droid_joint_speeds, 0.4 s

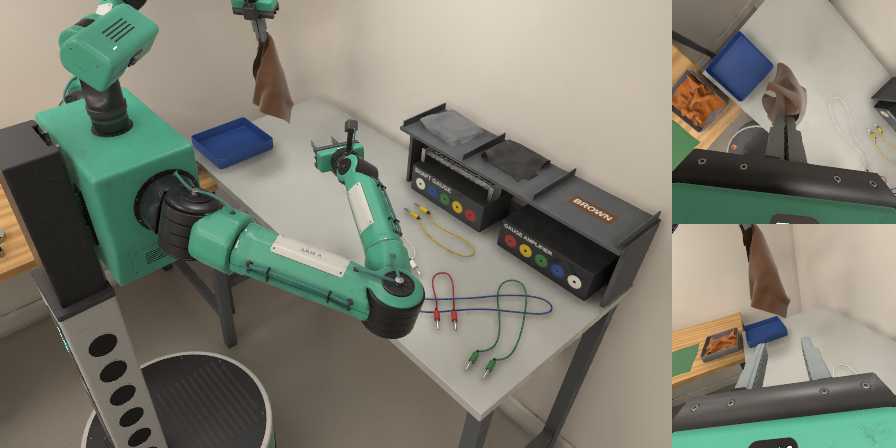R joints 70 61 -75 124 121 -17 -41, 528 -81 1117, 30 94 -17, 95 -30 -1, 43. L joints 128 42 -98 99 106 -104 89, 565 235 1284, 21 15 -97, 56 -83 -1, 2. Torso joints 641. Base. Camera -242 -1069 1891, 49 60 -64, 77 -63 0

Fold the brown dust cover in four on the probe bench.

[-0.02, 0.01, -0.08, 0.09, -0.09, 0.24, 0.05, 0.61, 0.16, -0.48, -0.16, -0.33, 0.20, 0.03, 0.38, 1.00, 0.000, 0.000, 0.000, 0.000]
